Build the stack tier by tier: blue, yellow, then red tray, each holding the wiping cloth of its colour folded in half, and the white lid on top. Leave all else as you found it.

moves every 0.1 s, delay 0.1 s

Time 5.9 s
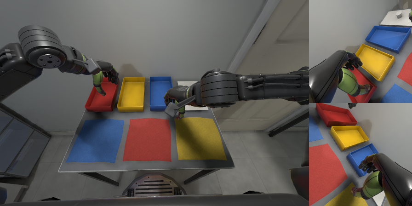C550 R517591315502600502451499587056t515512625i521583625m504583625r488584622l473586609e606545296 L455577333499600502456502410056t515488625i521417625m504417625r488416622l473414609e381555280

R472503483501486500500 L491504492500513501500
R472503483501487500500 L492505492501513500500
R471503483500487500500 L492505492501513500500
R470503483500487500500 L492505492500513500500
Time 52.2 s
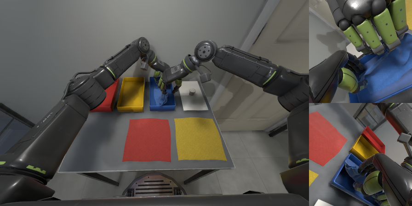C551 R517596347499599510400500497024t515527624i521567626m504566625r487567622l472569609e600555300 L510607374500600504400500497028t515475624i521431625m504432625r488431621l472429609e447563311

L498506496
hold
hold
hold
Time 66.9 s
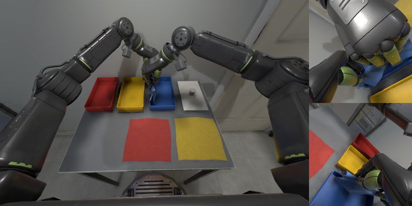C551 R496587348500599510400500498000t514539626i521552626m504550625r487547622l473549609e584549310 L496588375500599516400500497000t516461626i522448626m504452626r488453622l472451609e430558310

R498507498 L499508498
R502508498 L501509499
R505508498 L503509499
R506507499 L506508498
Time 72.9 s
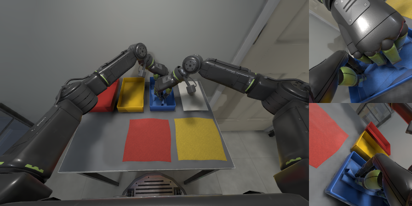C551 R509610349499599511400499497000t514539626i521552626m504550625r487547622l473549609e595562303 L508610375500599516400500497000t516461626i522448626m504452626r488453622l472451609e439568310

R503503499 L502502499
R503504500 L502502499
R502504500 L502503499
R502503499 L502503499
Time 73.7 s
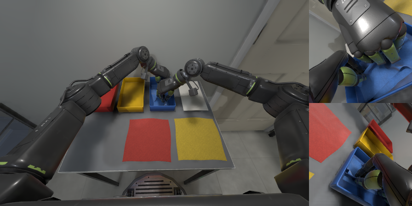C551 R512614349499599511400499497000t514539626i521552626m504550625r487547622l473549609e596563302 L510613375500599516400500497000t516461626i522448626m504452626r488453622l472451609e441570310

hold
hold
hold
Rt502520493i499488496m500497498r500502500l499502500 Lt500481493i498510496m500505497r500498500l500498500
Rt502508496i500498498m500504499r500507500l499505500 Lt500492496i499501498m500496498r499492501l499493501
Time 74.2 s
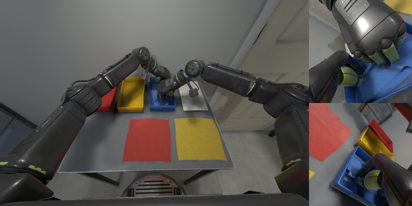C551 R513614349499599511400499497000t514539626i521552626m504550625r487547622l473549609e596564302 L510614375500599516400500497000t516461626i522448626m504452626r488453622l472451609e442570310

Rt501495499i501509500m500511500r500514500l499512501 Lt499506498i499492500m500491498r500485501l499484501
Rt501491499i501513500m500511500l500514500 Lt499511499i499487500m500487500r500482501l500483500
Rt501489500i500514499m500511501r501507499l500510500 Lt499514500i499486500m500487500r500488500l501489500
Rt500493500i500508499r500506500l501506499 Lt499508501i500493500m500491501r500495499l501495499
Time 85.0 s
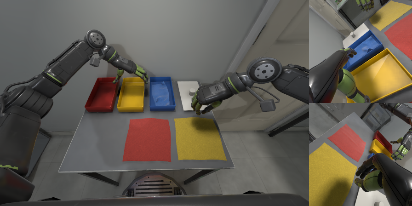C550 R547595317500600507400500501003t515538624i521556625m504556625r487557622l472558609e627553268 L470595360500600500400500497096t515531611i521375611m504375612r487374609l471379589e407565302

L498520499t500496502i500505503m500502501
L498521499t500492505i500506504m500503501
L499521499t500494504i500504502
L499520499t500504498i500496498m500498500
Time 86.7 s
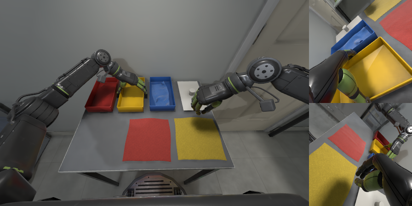C550 R547595317500600507400500501003t515538624i521556625m504556625r487557622l472558609e627553269 L469613360501600501400501497096t515528615i521381616m504385622r487384618l472393600e407574299

Lt498499500r500504501
Lm500502501r500503501l499501500
hold
hold
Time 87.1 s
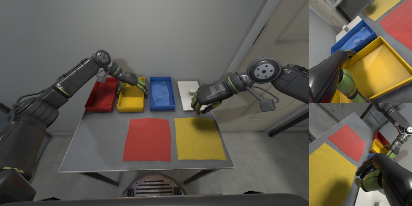C550 R547595317500600507400500501003t515538624i521556625m504556625r487557622l472558609e627553269 L469613360501600501400501497096t516526615i521380616m504383619r487384616l472390598e407574299

hold
L499502499t497499500r501502501l500500501
L499500499
L498498499
L499494499
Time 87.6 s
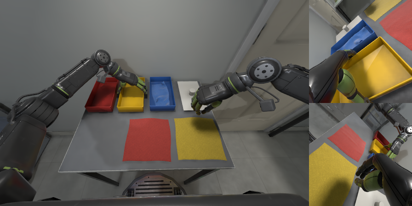C550 R547595317500600507400500501003t515538624i521556625m504556625r487557622l472558609e627553268 L469613360501600500400501497096t515526615i521380616m504383619r488383616l471390598e407574299

L499489499
L499485499
L499483499t499495503i500507504m500504502r500502501l500503502
L499484499t502493504i500506503r499502501e499489503
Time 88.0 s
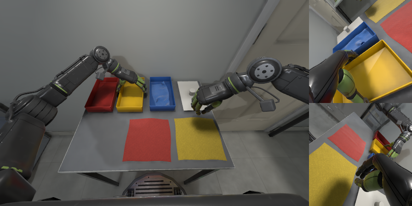C550 R547595317500600507400500501003t515538624i521556625m504556625r487557622l472558609e627553268 L469609360500600500400500497096t513525615i521386619m504385620r488385617l472390599e407573299

L499486499t502492504i500506503m500504502r499502501l500503502e499490503
L499500499t502491503i500506502m500505502r500502501l500502502e501501500
L500505499t501491503i500506502m500505502r500502501
Lt500492503i500506502m500504502r500502501
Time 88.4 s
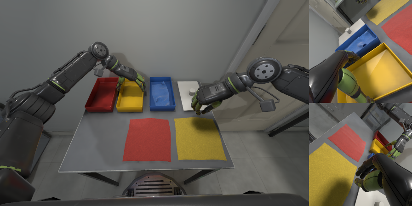C550 R547595317500600507400500501003t515538624i521556625m504556625r487557622l472558609e627553268 L469607360500600500400500497096t515515620i521394623m504390622r488388619l472394601e407570300

Lt500493502i500506502m500504502r500502501
Lt500489503i500507503m500506503r500502501
Rt500497500i500502500m500503500r500502500l500503500 Lt500490502i500508503m500508502r500502501l500503502
R497498501t500493500i500507500m500507500r500507500l500507500 L498500499t500490503i500509503m500508502r500502501l500505503
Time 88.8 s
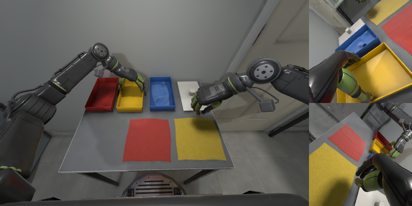C550 R547595317500600507400500501003t515538624i521556625m504556625r487557622l472558609e627553268 L469606360500600500400500497092t515504623i521400625m504394625r488390620l472396603e407571300

R493498505t500493500 L498499499t500491502i500508502m500508501r500502501l500505503
R486498509 L497497499t500492502i500508502m500508501r500502501
R480499513499500500500 L496495499t500493501r500502501
R477498516 L497494499t500494500i500503500m500505500r500503501
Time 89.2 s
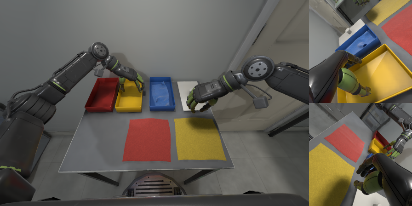C550 R542595320500600507400499501017t515531624i521563625m504563625r487564622l472565609e625553272 L469606360500600500400500497074t515494626i521409628m504400626r488392621l472402606e407571300

R476497518 L497493499t500492501i500507500m500510499l500503501
R476497518499499500500 L497493500t500487501i500511498m500510499r500504501l500507503
R475498518 L497493500t500504498i500493497m500504499r500507500l500504502
R475499519 L497495500t500506497i500496497m500512500r500511500l500513502
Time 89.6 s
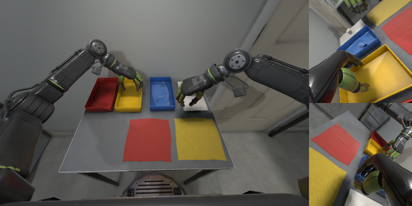C550 R533594328500600504400500500017t515530624i521563625m504563625r487564622l472565609e618554284 L468603360500600500400500497053t515483627i521419627m504411625r488396622l472406607e407570300

R475499519500500500500 L496496499t500507497i500503498m500512500r500510499l500510501
R475499518 L496497499t500494499m500512500r500511500l500513500
R475499517500500500500e476497522 L496498499500500501500t500489500i500512500m500512500r500512500l500512500
R474499517500500500500 L495498499t500489500i500512500m500512500r500512500l500513500
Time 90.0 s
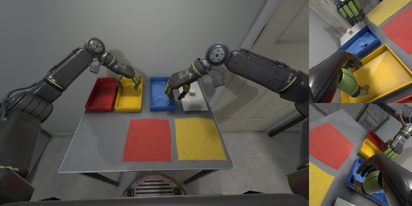C550 R522595336500600504400500500017t515530624i521563625m504563625r487564622l472565609e608555294 L467602360500600500400500497050t515486624i521420625m504424625r488410622l472420609e406569300

R474500518500500500500 L494498499500500502500t500491500i500512500m500512500r500512500l500513500
R473501518499500500500 L494498499500501502500t500491500i500511500m500505500r500512500l500505500
R473501518 L494499499500501502500t500491500m500505500r500512500l500505500
R473502517 L493499499500500502500t500492500i500504500r500512500
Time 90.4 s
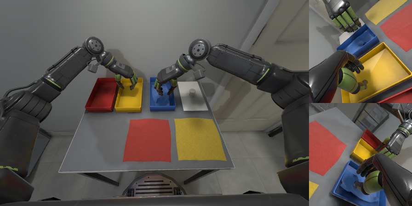C550 R510595345500600502400500499017t515530624i521563625m504563625r487564622l472565609e597555303 L464602360497600500400497498025t515474624i521434625m504436625r488425622l472433609e406568299

R474502516 L491499499500500502500t500497500i500503500r500507500
R474504516500500500500 L490498499500500502500t499500500i500501500r500507500
R473505515e468500513 L490499499500500502500t500491497i500506499m500503499
R474506514500499500500e469500511 L491499499500501502500t500499500i500501500m499500500
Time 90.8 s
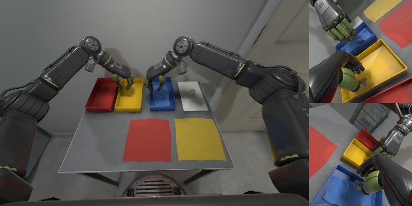C550 R499597352500600501400500499017t515530624i521563625m504563625r487564622l472565609e584556309 L460602360494600500400494498017t515470624i521437625m504438625r488436622l472436609e405567299

R476505514e470501509 L491499499500501502500t501492498i500504499m500502499
R478507513500500500500 L491501499500500503500t500504501i500499500m500499500
R479509512 L491502499500500503500t500503501i500499500m500499500
R484515508500500501500 L493509498500500503500i500498501
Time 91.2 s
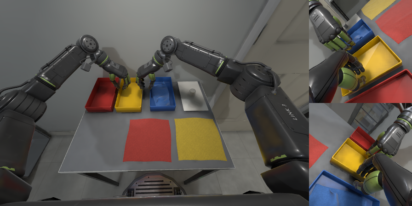C551 R488600358501600500400501499017t515530624i521563625m504563625r487564622l472565609e571556313 L456602360490600500400490498010t515465623i521440625m504440625r488438622l472436609e404566298

R491519504 L496514498500500503500
R497519502 L499515499
R500515500 L501512500
R500508499 L501507499
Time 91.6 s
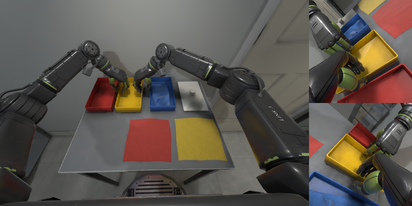C551 R485608360500600500400500499018t515530624i521563625m504563625r487564622l472565609e565560314 L454608360487599500401487498015t515469624i521438625m504439625r488438622l472436609e403568297

Lt500499500
R501499499
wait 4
R502499499 L502499500t500498500
hold
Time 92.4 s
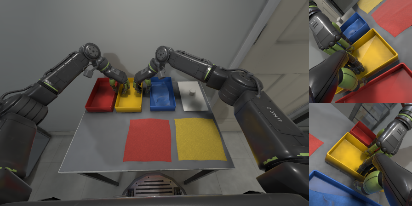C551 R484610360500600500400500499018t515530624i521563625m504563625r487564622l472565609e565561314 L454610360488599500401488498015t515469625i521438625m504439625r488438622l472436609e403569297

L502499499
hold
hold
R499499499t500505500i500496500m500495500r500494500l500495500 L500499499i500505500m500504500r500505500l500505500
R498499499 L498499499
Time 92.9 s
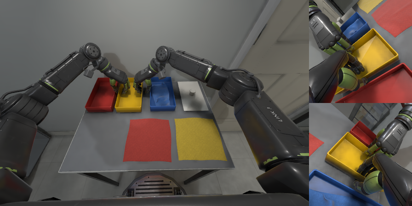C551 R485610361500600500400500499018t515530624i521563625m504563625r487564622l472565609e565561314 L454610360488599500401488498016t515469625i521438625m504439625r488438622l472436609e403569297

R497500499t500505500i500496500m500495500r500494500l501495500 L497499498i500506500m500504501r500505500l500505500
R497500500500500499500t500505500i500496500m500501500r500499500l501495500 L497499498i500506500m500504501r500505500l500505500
Rt500504500i500496500m500502500l500495500 Li500506500m500505500r500505500l500505500
Rt500505500i500496500m500502500l500495500 L499499499m500506499r500505500l500505500
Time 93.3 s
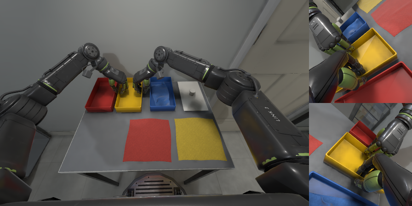C551 R483610361501600500400501499007t515537625i521558625m504560625r487558622l473558609e563561314 L453610360488599500401488498006t515466624i521446626m504444626r488445622l472443609e403569297

Rt500505500i500496500l500495500 Lt501496499i500502499m500501499r500505500l500506500
Ri500499500r500499499l500498500 Lt502487496i500506497m500502499l500504500
Rt500507497i500496498m500497499r501498499l500501500 Lt503476490i499512494m501504497
Rt502518492i499490496m500494498r501497499 Lt503473487i499515492m501506496r501506497
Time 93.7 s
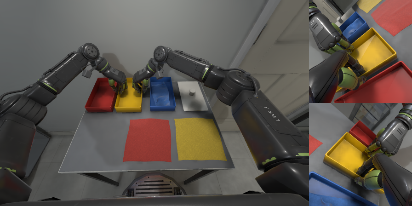C551 R483610361501600500400501499003t515541625i521556626m504561625r487559622l472553609e563561314 L453610360488599500401487498001t515463624i521448625m504447625r488449622l472448609e403569297

R500499498t503528485i499484493m500492497r501497499 Lt503474488
Rr500497499 Lt503474488i497516493m500506497l500502500
Ri499483493m500494498r500496499l500499500 Lm500505498
Rt503525487 Lt501472487
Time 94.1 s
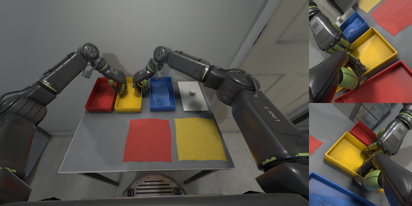C551 R483610360501600500400501498000t516544623i522556625m504557624r488557621l472555609e563561314 L452610360488599500401488498000t517462623i526450624m505449623r488450622l472449609e402569297

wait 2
R501495499 L501496499
R501491500 L501492499
R502485500 L502486499t502472487i494516492
R502481499 L502483499
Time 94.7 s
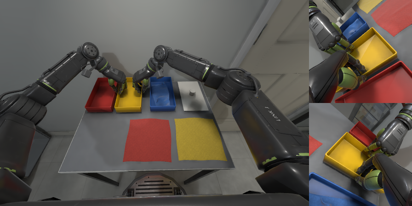C551 R483609361501600500400501498000t516543623i522555625m504556624r488557621l472554609e563561314 L453609360488599500401488498000t516462624i525450625m504449624r488450622l473451609e403569297

R503479499e501487501 L503480499e501489504
R504479499 L504478500e502488504
R506480500 L505479500e503490503
R509483500 L508482499
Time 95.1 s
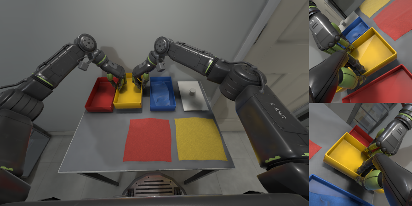C551 R484600361501600500400501498000t516543623i522555625m504556624r488557621l472554609e564555315 L453601360488599500401488498000t516462623i523450625m504449624r488450622l473451609e403564298

R513487500m501494497r501496498 L513486500500499500500
R517490500 L517490501
R521492500 L521493500m500504498r501506497
R522495500 L522496499
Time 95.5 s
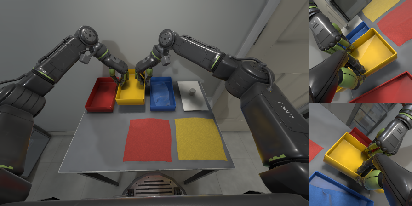C551 R489595361501600500400501498000t516543623i522555625m504556624r488556621l472554609e568553314 L458595360488599499401488498000t516462623i523450625m504449624r488450622l473451609e406562300

R521497500 L522497499
R520498499 L521498500
R520498500 L520499500
R520499501 L520499500
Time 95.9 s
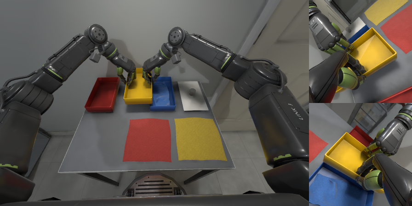C551 R497594362501600500400501498000t516543623i522555625m504556624r488556621l472554609e574554313 L467594361488599499401488498000t516462623i523450625m504449624r488450622l473451609e410562303

R519499500 L521499500
R519499499e512499496 L521499500
R520498499e512498496 L520498500
R520498499e512498496 L520497500
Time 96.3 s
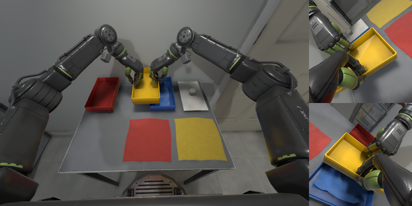C551 R506595362501600500400501498000t516543623i522555625m504556624r488556621l472554609e580554311 L476595361488599499401488498000t516462624i523450625m504449624r488450622l473451609e416562305

R520499499 L520497500
R520499499 L520498500
R519497500 L520497500
R519499500t503525487i497483492r500497499 L520499499e514496504
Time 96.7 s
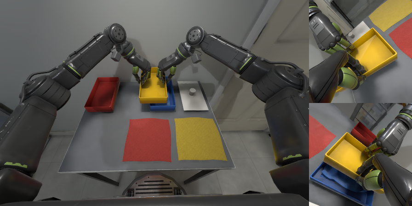C551 R515594363500600500400500498000t516543623i522555625m504556624r488556621l472554609e586554309 L484594362488599499401488498000t516462624i523450625m504449624r488450622l473451609e422561308

R518500500 L518500499i496517491r501507496
R516501499 L517501500
R512501499t506526487i504485493 L513502499
R508500499 L508501499
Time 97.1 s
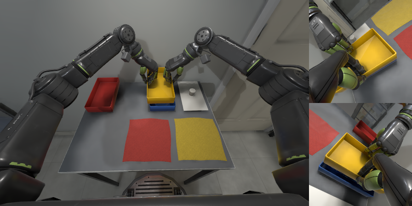C551 R522595363500600500400500498000t514543623i516555625m504556624r488556621l472554609e590555307 L492595362488599499401488498000t515462624i522450625m504449624r488450621l473451609e427560309

R503499499 L503499499
hold
Rt502526488i497484493
hold
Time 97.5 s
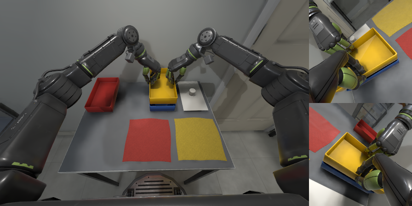C551 R525595363500600500400500498000t517543623i523555625m504556624r488556621l472554609e591555306 L495595362488599499401488498000t515462624i522450625m504449624r488450621l473451609e429560310

hold
L500499499
R499498499500500500500 L499499499
R498498499
L499499498
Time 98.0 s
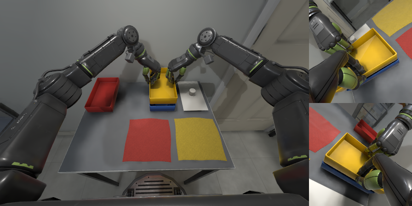C551 R525595363500600500400500498000t515543624i518555625m504556624r488556621l472554609e591555306 L494595362488599500401488498000t515462624i522450625m504449624r488450621l473451609e429560310

hold
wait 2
R499499498 L500499499
R499500498499500500500 L499500499499500500500
R499501499498500500500 L500501498
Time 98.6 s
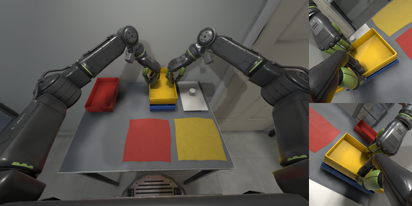C551 R525595363500600500400500498000t515543624i518555625m504556624r488556621l472554609e591555306 L494596362488599499401488498000t515462624i522450625m504449624r488450621l473451609e429561310

R499501499498500500500 L500502498498500500500
R499501498498500500500 L499502499
R499501498 L499501499
R500501498 L499501499
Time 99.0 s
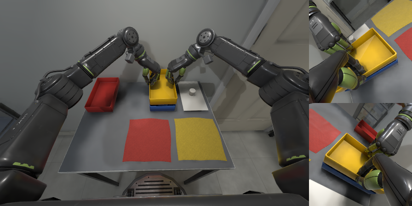C551 R525597363500600497400500498000t515543624i518555625m504556624r488556621l472554609e590556306 L494597362488599497401488499000t515462624i522450625m504449624r488450621l473451609e430561310

R500501499 L500501499
R500501499 L500501499
R499501499 L499501499
R499501499 L499501499
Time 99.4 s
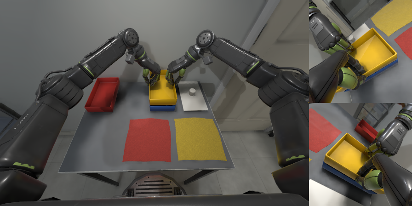C551 R525598363500600497400500498000t515543624i518555625m504556624r488556621l472554609e590556307 L494598362488599497401488499000t515462624i522450625m504449624r488450621l473451609e430562310

R499501499 L499501499500499500500
R499501499 L500501499
R499501499 L500501499m501503499
R499501499 L500501499
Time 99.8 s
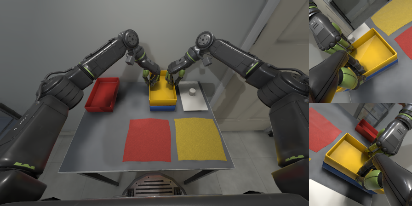C551 R525599363500600497400500498000t515543624i518555625m504556624r488556621l472554609e590557306 L494599362488599497401488498000t515462624i522450625m504449624r488450621l473451609e430562310

L500501499
R499500499 L500502499
R499501499 L499503499
R499499499 L499499499
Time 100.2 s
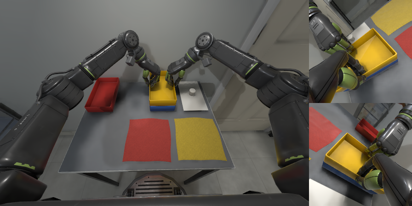C550 R525600363500600497400500498000t515543624i518555625m504556624r488556621l472554609e590557307 L494599362488599497401488498000t515462624i522450625m505449624r488450621l473451609e430563310

hold
L500499499
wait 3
Rt502518492i501488495m500496498 L500499499500500500500t502479491i498512494m500502499r501505498
Rt500505498i501496499m500499499r500499500 Lt500494498i499503499m500501500r500501499
Rt500499500i500501500m500501500r500501500l500501500 Lt500501500i500499500m500499500r500499500l500499500
Rt500497500i499504500m500504500r500504500l500504500 Lt500503500i500497500m500496500r500496500l500496500
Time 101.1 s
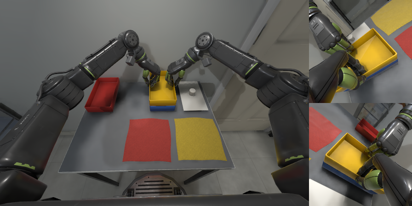C551 R524600363500600497400500498000t515542624i519555625m504556624r488556621l472554609e590557307 L494599362488599497401488498000t515463624i523450625m505449624r488450621l473451609e430563310

Rt500494500i499506500m500506500l500506500 Lt500505500i500493500m500493500r500494500l500494500
Rt500479500i500517500m500513501r500515500l500515500 Lt500518500i500482500m500486500r500479500l500476500
Rt500479500i501515500m500514501r500511500 Lt500517500i500480500m500482501r500482500
Rt500486500i502510500m500510501r500510501l499514500 Lt500510500i499485500m499487501r500487500
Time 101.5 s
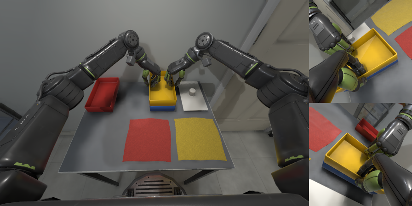C551 R524600363500600497400500498007t515538624i518560625m504561624r488560621l472559609e590557307 L494599362488599497401488498008t515467624i523445625m505444624r487445621l473446609e430563310

Ri502503500r500506501l500508500 Lm499492501r500494500l500493499
Ll500497500
Rm500501500 Lm500497500
hold
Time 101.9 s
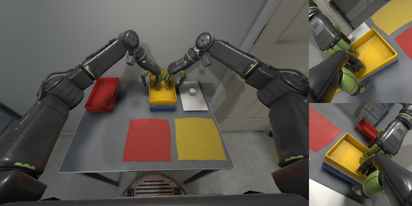C551 R524600363500600497400500498037t515520624i520573625m504572625r488574622l472575610e590557307 L494599362488599497401488498038t515480624i522427625m504428625r487427621l473424609e430563310

Lm500498500
Rm500502500
R499497498 L500498499
R499492498501500500500m500502501 L500492498
R499485498502500500500 L500486498501500500500m500498500
R500480498503500500500 L499481496502500500500
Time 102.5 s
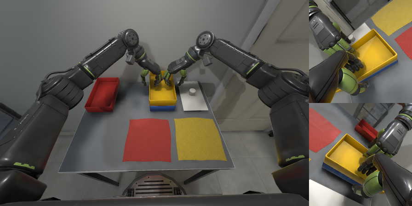C551 R525598362500600497400500498038t515520624i521573625m504574625r488574622l472575609e590557306 L494598362488599497401488498038t515480624i522427625m504427625r487427621l473424609e430562310

R501479497 L499480493503500500500
R506483493501500500500 L501483482502500499500
R510489489 L504489472m500501500
R512494487m500499499 L506494467500500499500
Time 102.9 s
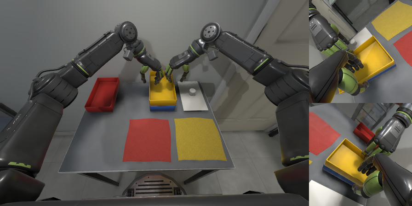C551 R526590361500600500400500498038t515520624i521573625m504574626r488574622l472575609e593554305 L495590357489599500401489498039t515480624i522427625m504425625r487427621l473424609e426560309

R512497486501500500500 L508496466500500498500
R511499486 L509497467500500498500
R511500486 L509498468500501498500e490503496
R512501485501500500500 L508500468
